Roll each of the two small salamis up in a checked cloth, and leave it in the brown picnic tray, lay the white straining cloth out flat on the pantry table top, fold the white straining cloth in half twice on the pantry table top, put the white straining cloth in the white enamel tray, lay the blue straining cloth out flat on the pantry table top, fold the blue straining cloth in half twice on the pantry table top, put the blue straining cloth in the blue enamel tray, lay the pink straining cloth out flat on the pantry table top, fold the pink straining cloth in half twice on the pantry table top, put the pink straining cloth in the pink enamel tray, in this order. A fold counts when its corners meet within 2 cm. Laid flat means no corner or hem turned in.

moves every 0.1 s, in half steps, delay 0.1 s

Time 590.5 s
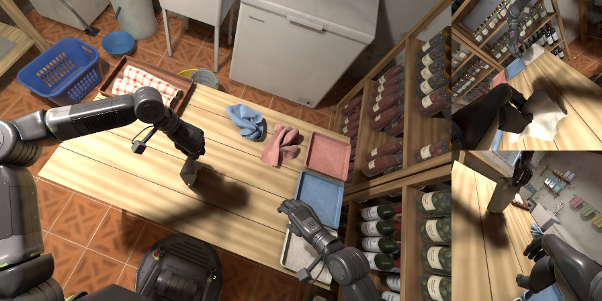C567 R566680267491598519457479588040t515519624i521575625m504574625r488574621l473577609e600634162 L488665314498600501406497534000t516458623i520443626m504444625r487449622l473448609e395615297

L528538488502500504500
L529538489502500504500
L531538487502500504500
L533536487503500503500e540502507
L533534487503500503500
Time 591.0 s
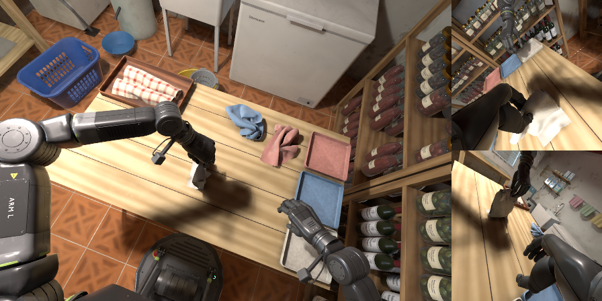C567 R566680267491598519457479588040t515519624i521575625m504574625r488574621l473577609e600634162 L496675311493600502406493535000t516458623i520443626m504444625r487449622l473448609e403618300

L533532487
L533532485501500501500
L533534485502500504500
L532532486
L535530486501500501500
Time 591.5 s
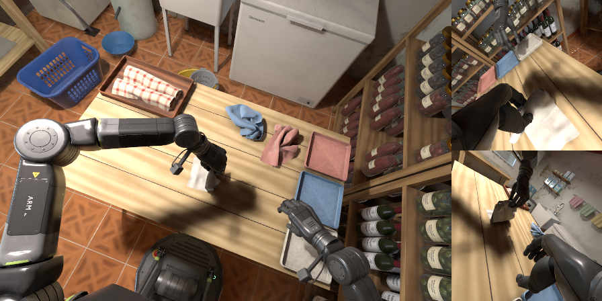C567 R566680267491598519457479588040t515519624i521575625m504574625r488574621l473577609e600634162 L505684308490599504407489535000t516458623i520443626m504444625r487449622l473448609e413620301

L536530484501500501500
L538528483501500501500e547506500
L538526483501500501500
L539524484501500501500
L539526484501500501500
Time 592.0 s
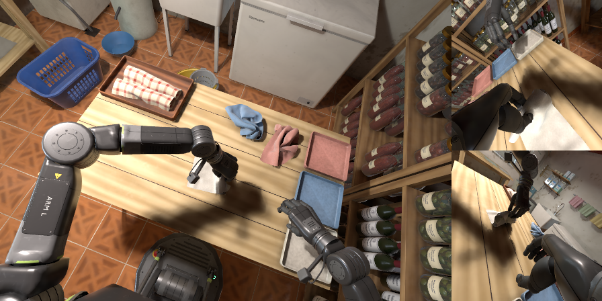C567 R566680267491598519457479588040t515519624i521575625m504574625r488574621l473577609e600634162 L515692304488599505407487535000t516459623i520443626m504444625r487449622l473448609e424622301

L539526484501500501500
L536526484501500501500
L528520488501500501500
L518512492
L508504494
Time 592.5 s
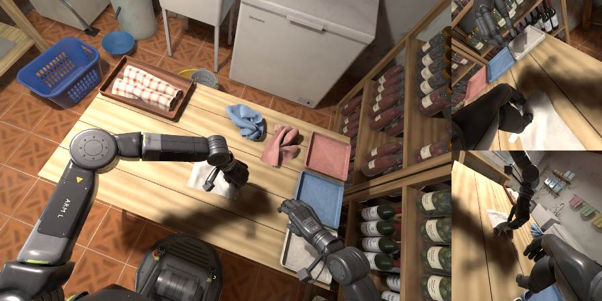C567 R566680267491598519457479588040t515519624i521575625m504574625r488574621l473577609e600634162 L524698301486599505407485535000t516459623i520443626m504444625r487449622l473448609e435627300

hold
hold
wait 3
L494496500
L487488502e492486500
L478478507499500499500
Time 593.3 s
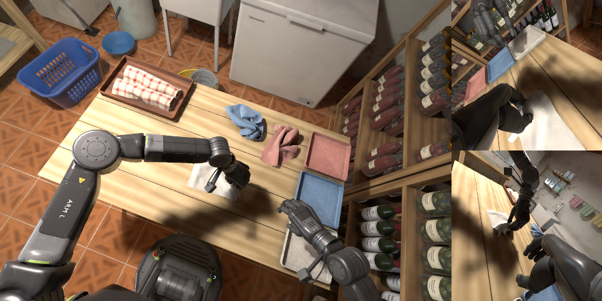C567 R566680267491598519457479588040t515519624i521575625m504574625r488574621l473577609e600634162 L525699301487599505407486534000t516459623i520443626m504444625r487449622l473448609e436627299

L466468510498500496500
L459462512497500494500
L457456514497500494500
L457458514497500494500
L457458514498500496500
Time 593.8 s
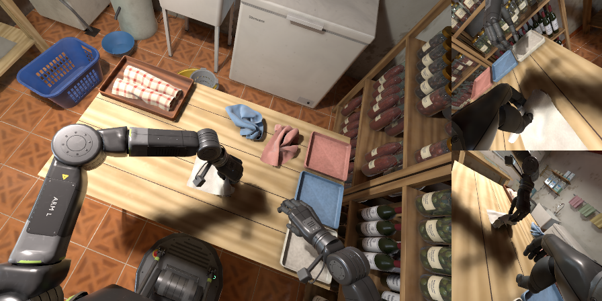C567 R566680267491598519457479588040t515519624i521575625m504574625r488574621l473577609e600634162 L517691303490599504407489535000t516459623i520443626m504444625r487449622l473448609e426623301

L457458514498500496500e452480499
L458456513497500494500
L457458512497500494500
L458456513498500496500
L458456513498500496500
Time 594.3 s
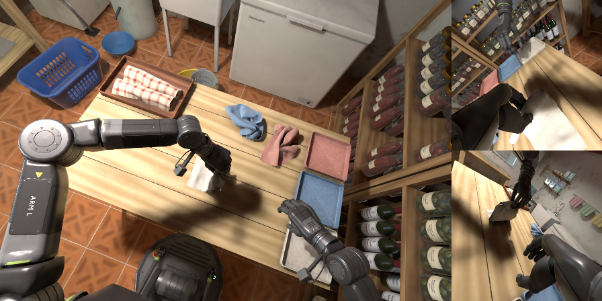C567 R566680267491598519457479588040t515519624i521575625m504574625r488574621l473577609e600634162 L507681307495600502406494535000t516458623i520443626m504444625r487449622l473448609e413620301

L459456512497500494500
L461458510497500494500
L469466510e473488494
L478476507500500497500e483486495
L489488503e491494498
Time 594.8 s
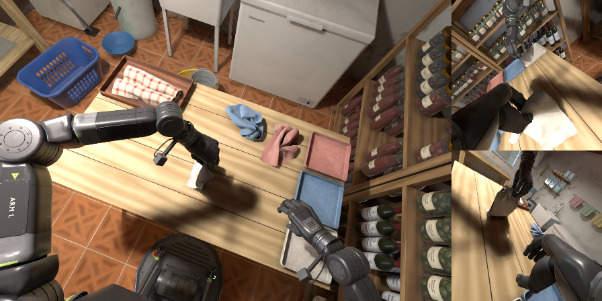C567 R566680267491598519457479588040t515519624i521575625m504574625r488574621l473577609e600634162 L498671310499600501406499535000t516458623i520443626m504444625r487449622l473448609e403618300

hold
hold
hold
hold
hold
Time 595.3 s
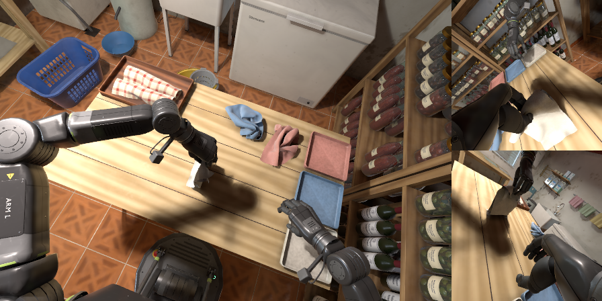C567 R566680267491598519457479588040t515519624i521575625m504574625r488574621l473577609e600634162 L497669310500600501406499535000t516458623i520443626m504444625r487449622l473448609e402617299

hold
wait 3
L503506497500498500500
L511516497500498503500
L520526494502496504500
L527532495502496504500
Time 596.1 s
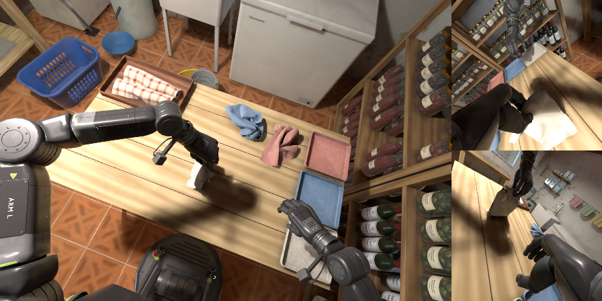C567 R566680267491598519457479588040t515519624i521575625m504574625r488574621l473577609e600634162 L499672310498600501406498534000t516458623i520443626m504444625r487449622l473448609e403617300

L527536495502496504500
L525536493502496504500
L524536495503496503500e530506503
L525534496503496503500e531502502
L527534495501496501500
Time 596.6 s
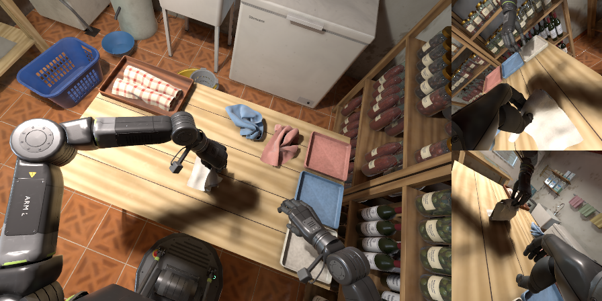C567 R566680267491598519457479588040t515519624i521575625m504574625r488574621l473577609e600634162 L506681309494600502405494530000t515458623i520443626m504444625r487449622l473448609e411620301

L529532492501496501500
L529532492500496500500
L532528492500498497500
L532526492500498494500
L532524492500498494500
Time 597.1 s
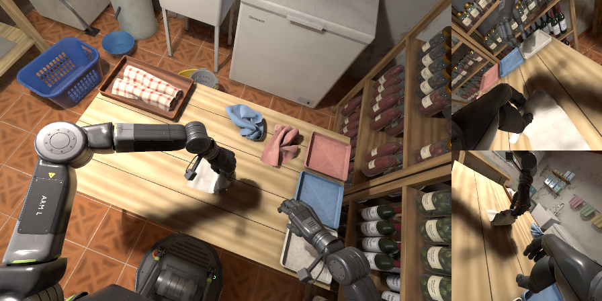C567 R566680267491598519457479588040t515519624i521575625m504574625r488574621l473577609e600634162 L514690307494600502404494528000t515458623i520443626m504444625r487449622l473448609e419623301

L532526492498498496500
L534526493498500496500e532516497
L532524492500500494500
L527522495498498493500
L514514497497498486500
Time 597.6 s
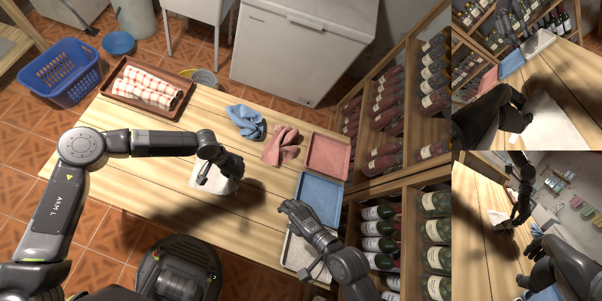C567 R566680267491598519457479588040t515519624i521575625m504574625r488574621l473577609e600634162 L523697305498600501404498527000t515458623i520443626m504444625r487449622l473448609e427628301

L499508501495500476500
L483504504492500471500
L479500505492500468500
L478498507492500468500
L478500507492500468500
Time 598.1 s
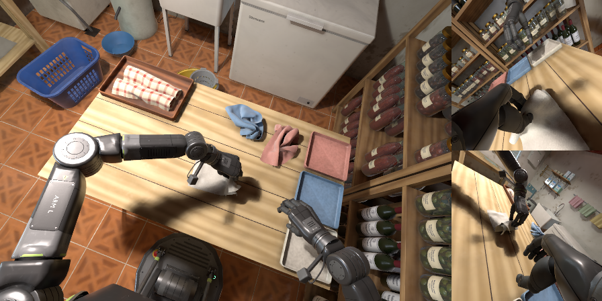C567 R566680267491598519457479588040t515519624i521575625m504574625r488574621l473577609e600634162 L523699306520598495406521526000t515458623i520443626m504444625r487449622l473448609e419639302

L472502507492500468500
L468504508492500468500
L464506510492500468500e448570474
L459510509492500468500e452572469
L458510510492500468500e456570465
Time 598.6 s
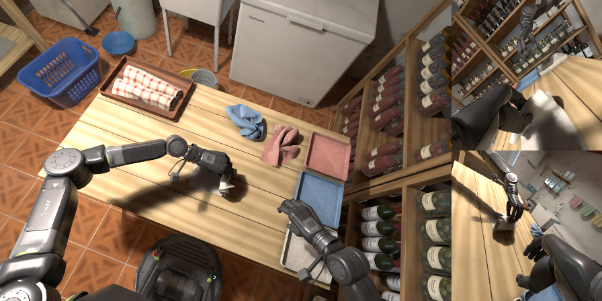C567 R566680267491598519457479588040t515519624i521575625m504574625r488574621l473577609e600634162 L517700308546588488415548523000t515458623i520443626m504444625r487449622l473448609e404657297

L458512510490500469500
L468506508492500476500
L479504505494502483500
L490500502498502490500
hold
